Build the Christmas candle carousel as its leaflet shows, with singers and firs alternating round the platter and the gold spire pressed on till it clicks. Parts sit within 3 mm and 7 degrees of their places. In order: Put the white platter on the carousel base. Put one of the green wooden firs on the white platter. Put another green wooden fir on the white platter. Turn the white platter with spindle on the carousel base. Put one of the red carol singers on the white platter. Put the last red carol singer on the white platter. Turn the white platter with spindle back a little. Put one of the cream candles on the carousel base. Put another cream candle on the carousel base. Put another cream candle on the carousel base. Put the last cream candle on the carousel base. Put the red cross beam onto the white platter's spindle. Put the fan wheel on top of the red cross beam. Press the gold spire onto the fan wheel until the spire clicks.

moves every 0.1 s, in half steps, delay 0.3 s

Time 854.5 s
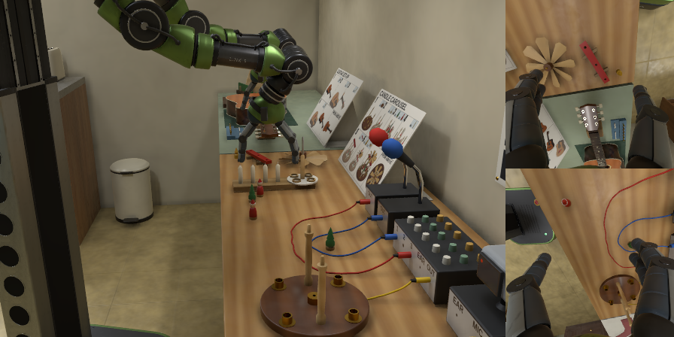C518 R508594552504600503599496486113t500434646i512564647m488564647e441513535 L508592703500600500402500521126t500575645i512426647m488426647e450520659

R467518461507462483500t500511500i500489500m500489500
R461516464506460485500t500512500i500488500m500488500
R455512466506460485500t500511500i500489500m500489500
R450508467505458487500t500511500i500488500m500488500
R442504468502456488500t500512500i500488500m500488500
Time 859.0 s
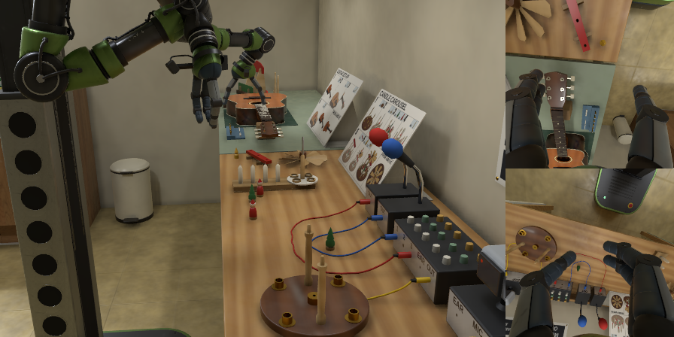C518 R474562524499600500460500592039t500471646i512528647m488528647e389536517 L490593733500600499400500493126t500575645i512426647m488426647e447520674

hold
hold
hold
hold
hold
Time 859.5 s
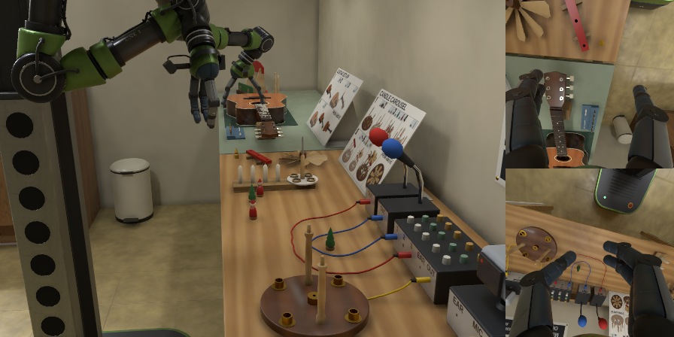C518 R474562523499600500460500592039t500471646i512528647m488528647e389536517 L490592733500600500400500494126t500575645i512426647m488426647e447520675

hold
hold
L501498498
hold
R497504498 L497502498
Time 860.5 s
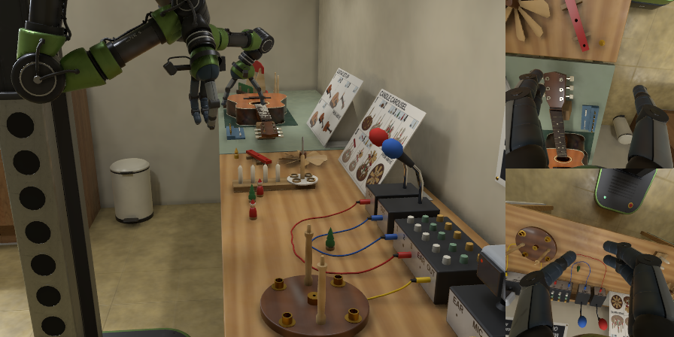C518 R473563523500600500460500592039t500471646i512528647m488528647e389537517 L490594733500600500400500494126t500575645i512426647m488426647e447520674

R498562499e498554499 L498560499e503552502
R497556498e500554500 L497556498e502554501
R497554498e500554500 L497552498e500554500
R497550498e502554501 L497548498e500554500
R499552497e502554501 L499550497e502552501
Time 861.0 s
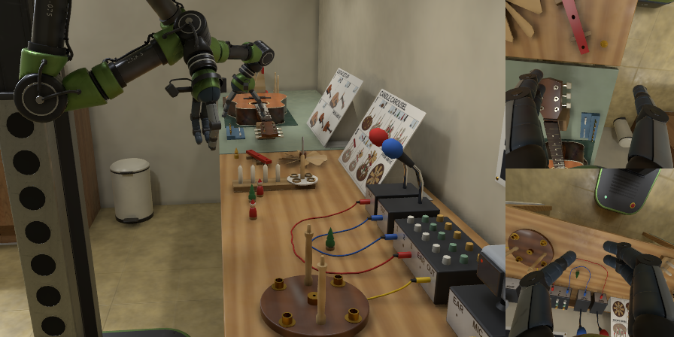C518 R474575523499600500460500592039t500471646i512528647m488528647e388547517 L490606733500600500400500494126t500575645i512426647m488426647e447530675

R499552497e502554501 L499550497e502552501
R499552497e502554501 L499552497e502552501
R498552499e502554501 L498550499e500554500
R497552498e502554501 L498550499e500554500
R497554498e502556501 L498552499e502554501
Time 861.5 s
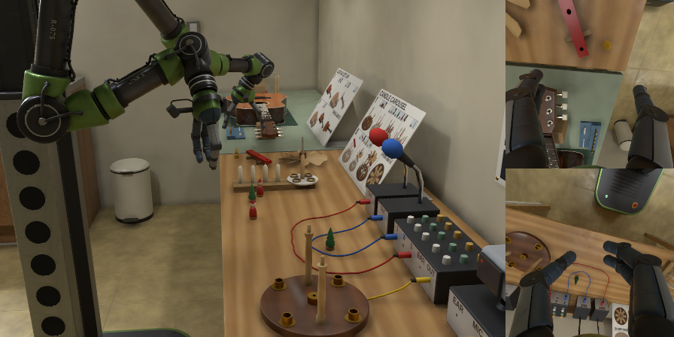C518 R474586523500600500460500592039t500471646i512528647m488528647e388558517 L490617733500600500400500493126t500575645i512426647m488426647e447541675

R497554496e502556501 L497552498e502556501
R499552497e503556502 L498550499e500556500
R499542497e506558501 L499540497e499558497
R498530499e506544501 L499528497e499544497
hold
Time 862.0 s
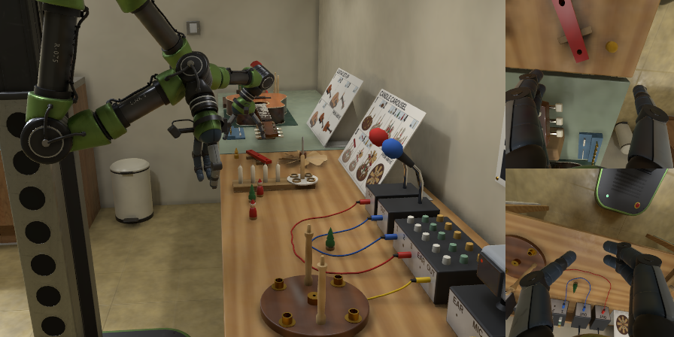C518 R473597523500600500460500592039t500471646i512528647m488528647e388569517 L490628733500600500400500494126t500575645i512426647m488426647e447552675

hold
hold
hold
R507500513500496500500
R518500533500490500500
R533498560500482500500
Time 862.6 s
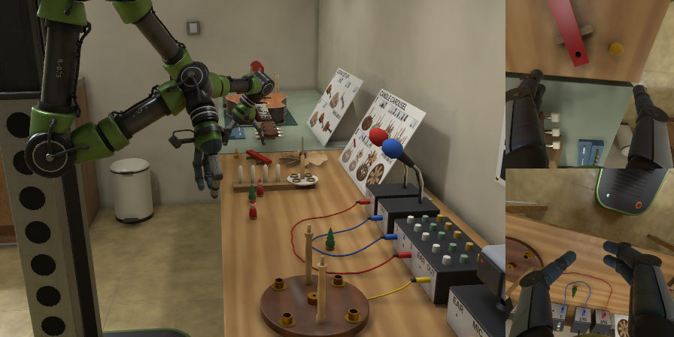C518 R473602523500600500460500592039t500471646i512528647m488528647e389577517 L490632733500600500400500493126t500575645i512426647m488426647e447560674

R544496582500478500500
R553494598500472500500
R560494609503470499500
R562494615503468499500
R562494618503468499500
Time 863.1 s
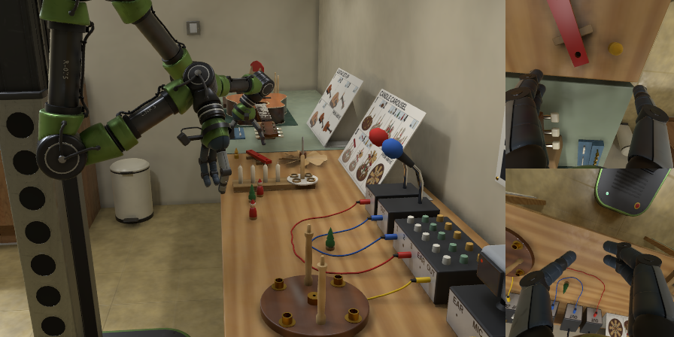C518 R478602532499600500453500588039t500471646i512528647m488528647e396578517 L490632733500600500400500493126t500575645i512426647m488426647e447560674

R562494618502468501500
R562492618502466501500
R562492618503466499500
R564492619501466498500
R564492619501468498500
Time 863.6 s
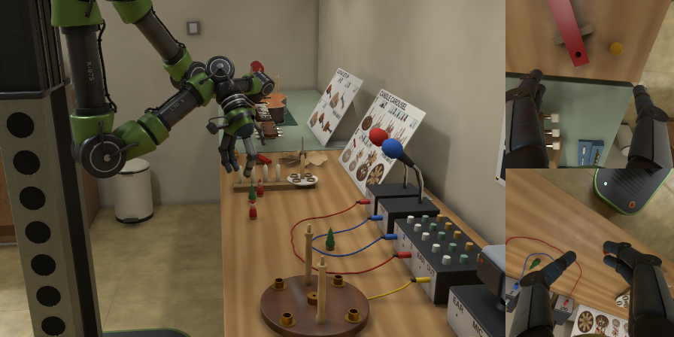C518 R491601555499600499435500576039t500471646i512528647m488528647e414580525 L490633733500600500400500493126t500575645i512426647m488426647e447560674

R564492619503468499500
R565494617503468499500
R565494617503466499500
R565494617503466499500
R565494617501466498500
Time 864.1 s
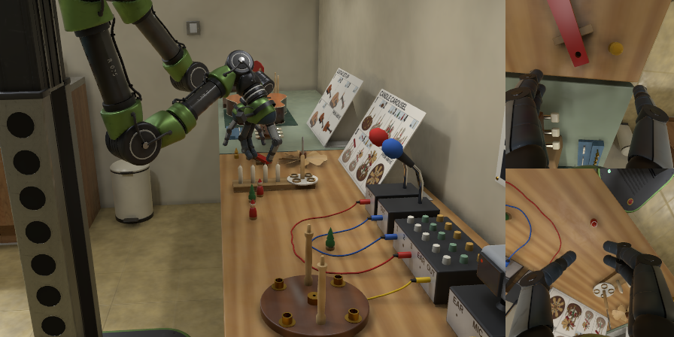C518 R505600580499600499419500558039t500471646i512528647m488528647e430577539 L490633733500600500400500493126t500575645i512426647m488426647e447560674

R563494616501468498500
R563492616502468497500
R563492616504468497500
R562494618503466499500
R562494615503468499500
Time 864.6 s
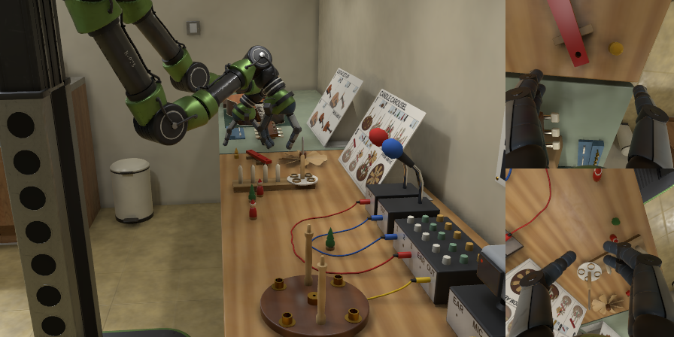C518 R518599605499600499407499537039t500471646i512528647m488528647e444569554 L490633733500600500400500493126t500575645i512426647m488426647e447560674

R560494609503468499500t500501500i500499500m500499500
R551494593503474499500
R540496573503478499500t500504500i500496500m500496500
R525500549502486497500t500505500i500495500m500495500
R515504527502492497500t500505500i500495500m500495500
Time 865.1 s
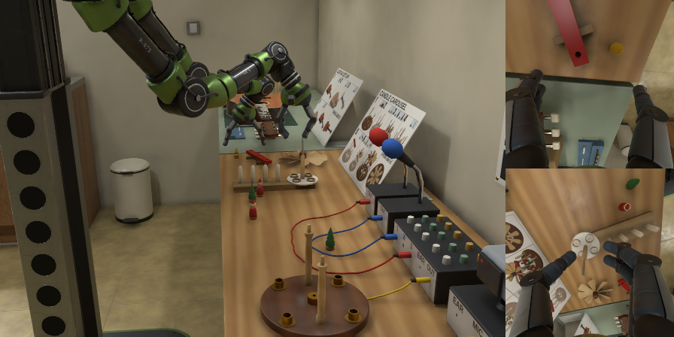C518 R532598629499600499401499515039t500471646i512528647m488528647e456556570 L490633733500600500400500493126t500575645i512426647m488426647e447560674

Rt500505500i500495500m500495500
R501502503503498499500t500501500i500499500m500499500
R500500500t500509497i500493498m500493498
Rt500502500i500497500m500497500
R499500497500500500500t500508497i500494498m500494498
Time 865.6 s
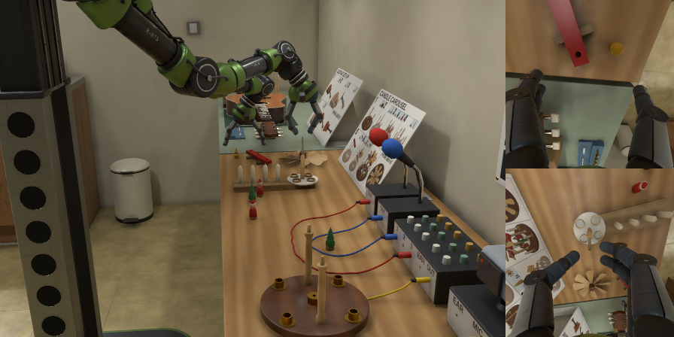C518 R537598640500600499400500505028t500477646i512522647m488522647e461547577 L490633733500600500400500493126t500575645i512426647m488426647e447561674

Rt500498501i500501501m500501501
R497498496t500498501i500501501m500501501
hold
hold
hold
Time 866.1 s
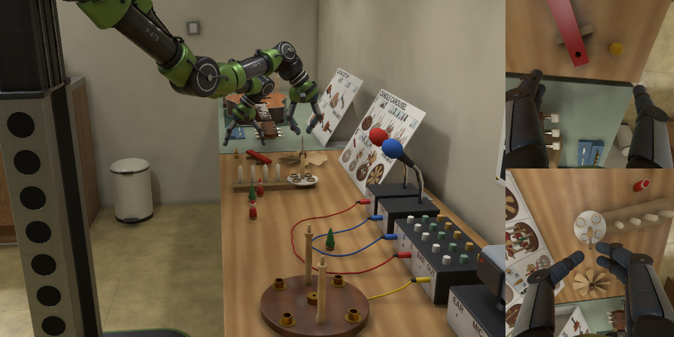C518 R538599640500600500400500504016t500484644i512516645m488516645e461546577 L490633733500600500400500493126t500575645i512426647m488426647e447560674

hold
hold
R496496495
hold
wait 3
R499516497
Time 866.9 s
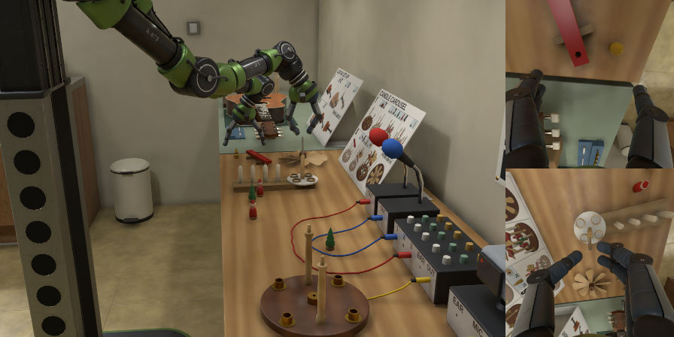C518 R538598640500600500400500504021t500481645i512518647m488518647e461547576 L490633733500600500400500493126t500575645i512426647m488426647e447560674

R500536496
R500560496
R499576497
R497584496
R497580496t500502500i500498500m500498500
R497566496t500503499i500497499m500497499
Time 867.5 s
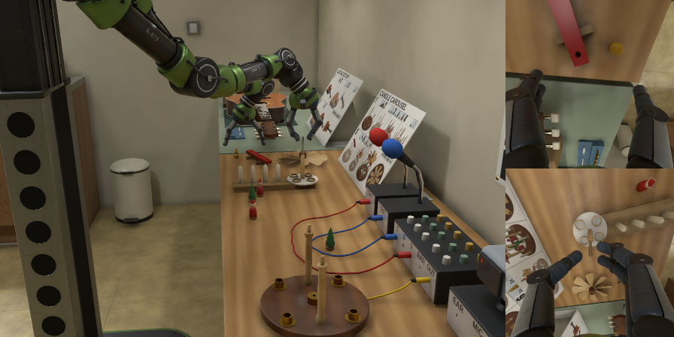C518 R538605640500600500400500504021t500480645i512518647m488518647e461547576 L490633733500600500400500493126t500575645i512426647m488426647e447560674

R497548496t500502500i500498500m500498500
R497528496t500503499i500497499m500497499
Rt500499500i500501500m500501500
Rt500503499i500497499m500497499
Rt500502501i500497501m500497501
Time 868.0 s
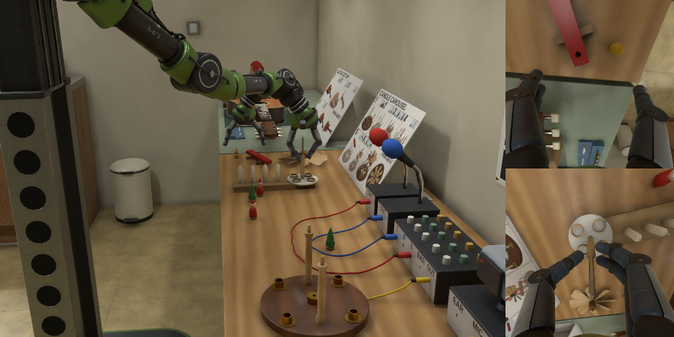C518 R538620639500600500400500504017t500483645i512516646m488516646e463544578 L490633733500600500400500493126t500575645i512426647m488426647e447560674

Rt500503501
Rt500503501i500496501m500496501
Rt500504500i500496500m500496500
Rt500503499i500496499m500496499
Rt500507497i500494497m500494497
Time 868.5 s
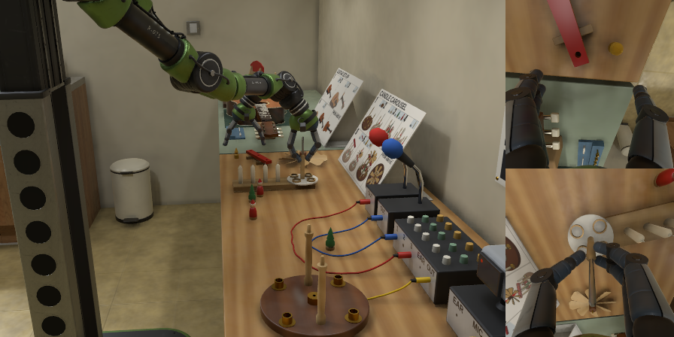C518 R538621640500600500400500504011t500486645i512513647m488513647e463544578 L490633733500600500400500493126t500575645i512426647m488426647e447560674

Rt500507497m500494497
R497496498i500495498
hold
hold
Rt500506498
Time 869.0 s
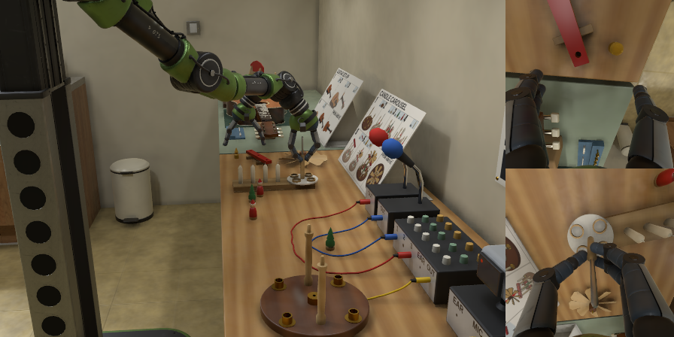C518 R538621640500600500400500504003t500489645i512509646m488510646e463544578 L490633733500600500400500493126t500575645i512426647m488426647e447560674

hold
R497496496
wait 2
R497476496
R497454496
R497426496
R497404496
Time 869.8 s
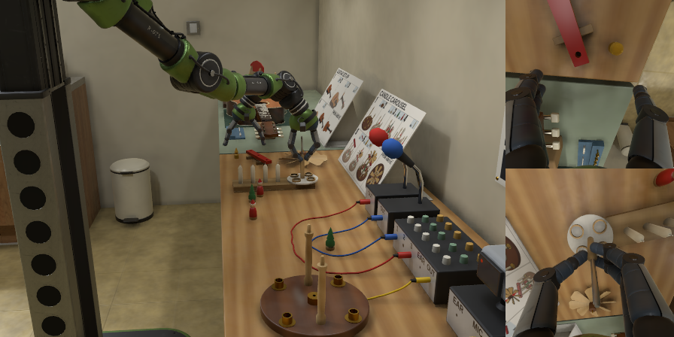C518 R538621640500600500400500504003t500490645i512509646m488510646e463544578 L490633733500600500400500493126t500575645i512426647m488426647e447560674

R497390496
R497382496m500494498
R499382486t500507497i500495498m500493498
R502388471500504500500t500508496i500494498m500492497
R505408443500508500500
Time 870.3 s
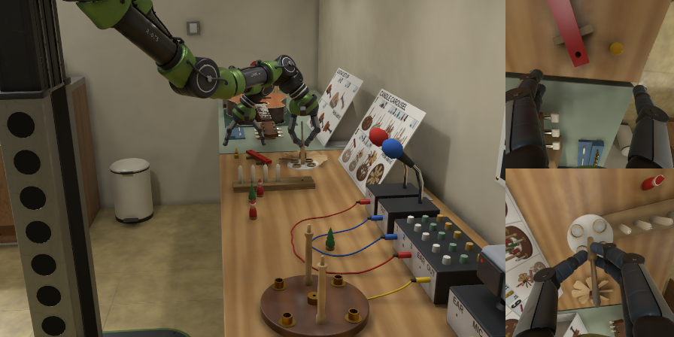C518 R538606639500600500400500504003t500490645i512509646m488510646e461547576 L490633733500600500400500493126t500575645i512426647m488426647e447560674

R510432414499512502500
R512460385499514502500t500508497
R514480368499516502500
R514494361500516500500
R515498359500518500500
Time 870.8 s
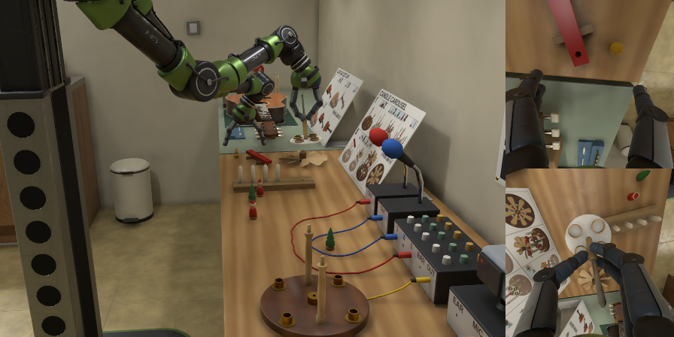C518 R539586632500600500400500508002t500490644i512508646m488510646e461549573 L490633733500600500400500493126t500575645i512426647m488426647e447560674

R513498358498518499500
R511498355497518501500
R509498354497518501500
R509498354499518502500
R506498354500518500500
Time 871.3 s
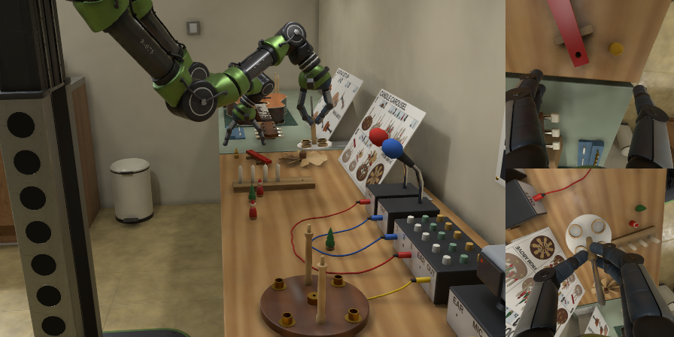C518 R543583605500600501402500520002t500490644i512508646m488510646e460559559 L490633733500600500400500493126t500575645i512426647m488426647e447560674

R503498355500518500500
R499498355500518500500
R496498356498518499500
R493498354498520499500
R490498354498520499500
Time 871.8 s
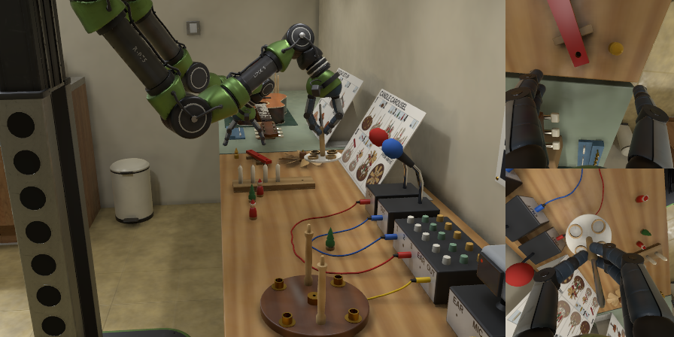C518 R545583575500600501405500532002t500490644i512508646m488510646e458565546 L490633733500600500400500493126t500575645i512426647m488426647e447560674

R485500354500518500500
R483500355499518502500
R480500356499518502500
R477498357500518500500
R475498357500518500500
